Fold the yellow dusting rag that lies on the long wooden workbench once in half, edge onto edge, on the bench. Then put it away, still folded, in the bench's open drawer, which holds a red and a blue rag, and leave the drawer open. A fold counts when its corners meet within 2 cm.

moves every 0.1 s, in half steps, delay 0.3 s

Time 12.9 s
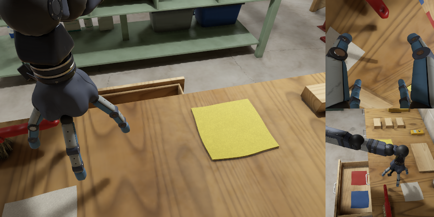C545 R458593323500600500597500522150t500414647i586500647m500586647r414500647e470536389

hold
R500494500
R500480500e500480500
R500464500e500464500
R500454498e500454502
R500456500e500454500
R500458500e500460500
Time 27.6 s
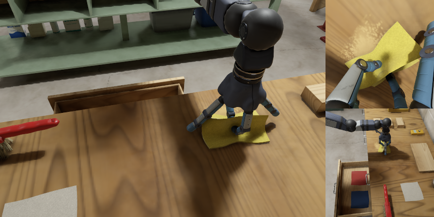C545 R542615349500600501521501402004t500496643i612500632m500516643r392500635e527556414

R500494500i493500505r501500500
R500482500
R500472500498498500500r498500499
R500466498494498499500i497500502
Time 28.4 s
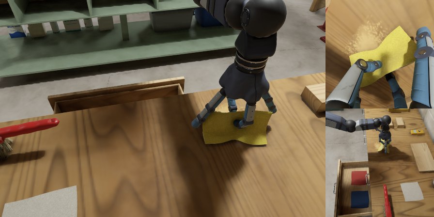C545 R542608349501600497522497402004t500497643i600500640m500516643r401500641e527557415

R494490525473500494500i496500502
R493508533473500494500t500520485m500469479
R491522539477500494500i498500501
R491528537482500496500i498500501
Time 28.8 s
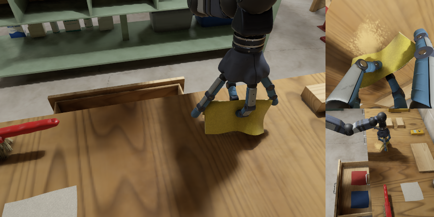C545 R541601351504598480521479404004t500497643i596500643m500516643r399500640e526570422

R493528537482500498500
R493526537482500498500m500468478
R493524535484500495500
R493522533484500495500
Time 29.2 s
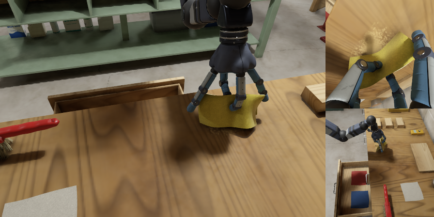C545 R539606358507594466520465408004t500497643i593500644m500517644r399500640e523582432

R493518531484500497500
R493514531486500497500
R494510521490500497500t500516488i502500499m500471481r499500499
R499504510t500503496i510500494m500482491r496500497
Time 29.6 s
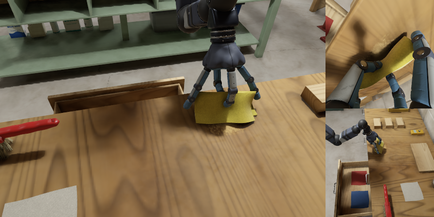C545 R538610366510588454519453414004t500498643i592500644m500517644r399500640e520592446

Rt500488502i514500492m500497500r489500491
Rt500482504i520500486m500504503r487500490
Rt500483504m500506503
Rr493500494
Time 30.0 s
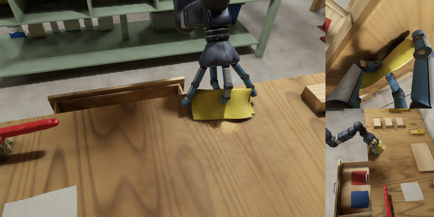C545 R537612369511585448518447417005t500496643i597500642m500516644r400500641e519597455

Rt500497501
Rt500501500i504500496m500501500r496500496
R498498504t500498500m500504500r493500493
R495496514t500497500m500504500r492500493
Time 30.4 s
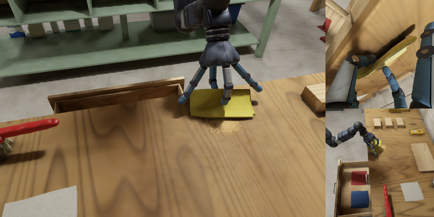C545 R537612369511585449518447417027t500478647i611500632m500520647r391500634e519597455

R494494525t500497500m500503500
R494492529t500496500m500505500r496500496
R494488527t500498500m500503500r498500498
R494484527t500495500m500506500
R496478522498500500500t500498500m500502500r497500497
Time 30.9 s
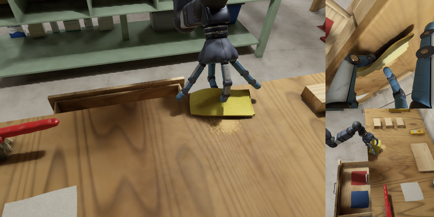C545 R536611372511585449518447417032t500476647i611500632m500524647r387500631e518598457

R497472514494500499500t500495500m500504500
R499476508t500493500m500507500
R498488502498500500500t500490500m500510500
Rt500489500m500512500
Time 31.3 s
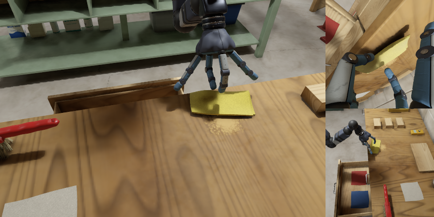C545 R535607378511584448518446418041t500472647i611500632m500528647r388500631e518599459

Rt500489500m500512500
Rt500489500m500512500
hold
hold
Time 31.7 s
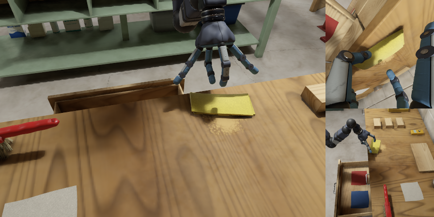C545 R535604379512583446518444419059t500462647i611500632m500537647r388500631e518599459

hold
R499512512504500500500
R500526522506498501500
R500532522508498501500
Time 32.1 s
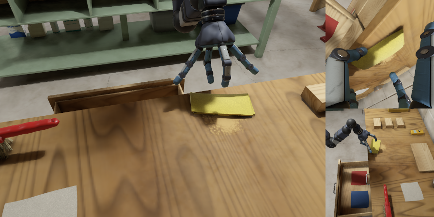C545 R535604379512583446518444419080t500452647i611500632m500548647r388500631e518599459

R499532516510500501500
R501530506510500503500
R500530498510500503500
R501528494510500503500
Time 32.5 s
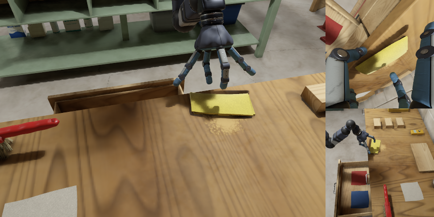C545 R535608382512585449519448417081t500451647i611500632m500548647r388500631e517600462

R502524496510500501500
R502520496508500501500
R500518498506500501500
R500512500
